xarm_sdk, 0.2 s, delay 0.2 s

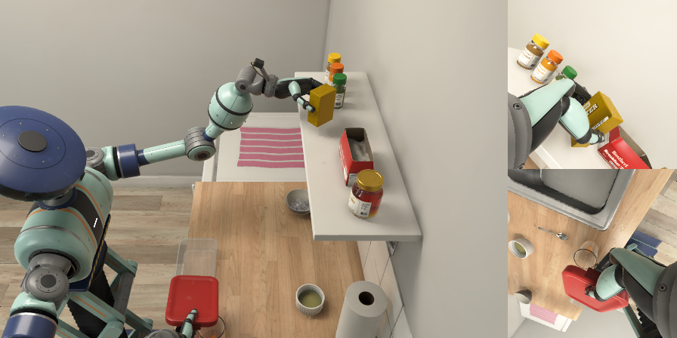R 413 -221 207, 23 96 -18, -4 -18 -98, 0, tips 16 38 124, 22 51 125, 4 52 124, -13 50 122. L 754 183 610, 62 -76 -18, -78 -63 0, 55, tips 14 -10 124, 22 -80 125, 4 -81 126, -12 -81 121. Camera 578 -843 1308, 0 74 -68, 100 0 0
right.set_servo_cartesian([413.2, -221.2, 207.0, -100.5, -0.2, -13.7])
right.set_gripper_position(0)
right.move_thumb(16.0, 37.5, 124.2)
right.move_index(21.9, 51.5, 125.4)
right.move_middle(4.4, 51.6, 123.6)
right.move_ring(-12.6, 50.3, 121.8)
left.set_servo_cartesian([754.4, 183.5, 609.6, 179.0, -79.5, -49.9])
left.set_gripper_position(490)
left.move_thumb(14.1, -10.3, 124.4)
left.move_index(21.6, -80.5, 125.2)
left.move_middle(3.8, -81.0, 125.7)
left.move_ring(-12.1, -81.2, 121.3)

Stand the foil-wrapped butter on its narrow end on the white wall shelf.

right.set_servo_cartesian([412.7, -221.2, 207.2, -100.4, -0.3, -13.7])
right.move_thumb(16.2, 51.2, 120.0)
right.move_index(20.8, 43.9, 122.4)
right.move_middle(4.6, 48.5, 122.0)
right.move_ring(-12.1, 46.9, 120.8)
left.set_servo_cartesian([763.3, 173.7, 606.8, 179.3, -79.6, -49.8])
left.set_gripper_position(357)
left.move_thumb(20.1, -58.3, 109.4)
left.move_index(20.9, -52.5, 119.0)
left.move_middle(4.1, -64.9, 122.2)
left.move_ring(-11.7, -74.0, 120.4)
